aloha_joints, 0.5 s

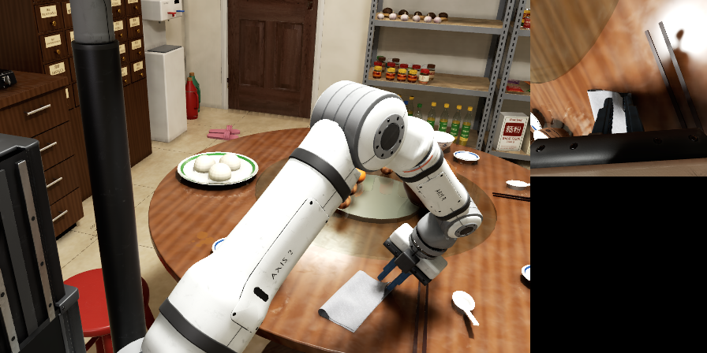R joints -57 43 90 33 58 -31, 286 540 28, -44 18 -88, 81 -34 -47, 16. Torso joints 360. Camera 289 -346 650, -27 86 -42, 95 31 3
[-0.998, 0.743, 1.576, 0.580, 1.004, -0.539, 0.14, 0.360]

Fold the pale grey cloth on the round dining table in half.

[-1.023, 0.579, 1.620, 0.362, 1.023, -0.354, 0.46, 0.360]
